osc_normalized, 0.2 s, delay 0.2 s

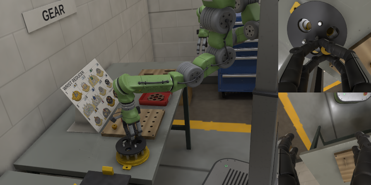R 375 -372 145, 0 0 -100, 0 100 0, 126, tips 18 -74 147, 18 74 147, -18 74 147, -18 -74 147. L 325 582 64, 0 0 -100, 88 -48 0, 0, tips 23 -4 141, 18 -11 147, -18 -2 144, -18 8 147. Base. Camera -328 1333 761, 55 -71 -44, -82 -56 -14

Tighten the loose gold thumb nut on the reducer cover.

[0.010, 0.007, -0.001, 0.000, 0.000, 0.000, -1.00, 0.000, 0.000, 0.000, 0.000, 0.000, 0.000, 0.000, 0.000, 0.000, 0.000, 0.000, 0.000, 0.008, 0.004, -0.006, -0.007, 0.006, -0.013, 1.00, -0.002, -0.007, 0.000, 0.000, 0.000, 0.000, 0.000, 0.000, 0.000, 0.000, 0.000, 0.000, 0.003, 0.001, -0.001]
